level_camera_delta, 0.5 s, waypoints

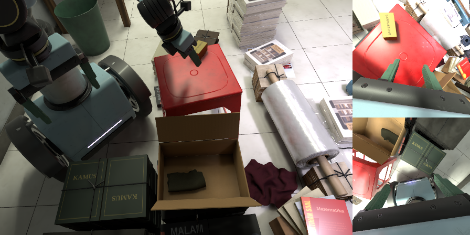R -259 326 288, 0 100 0, -69 0 -72, 110. L -3 469 554, 38 91 15, 61 -12 -78, 57. Camera 979, -9 82 57, 99 11 0

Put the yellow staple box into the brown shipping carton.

R500500500 L521504611521461499506
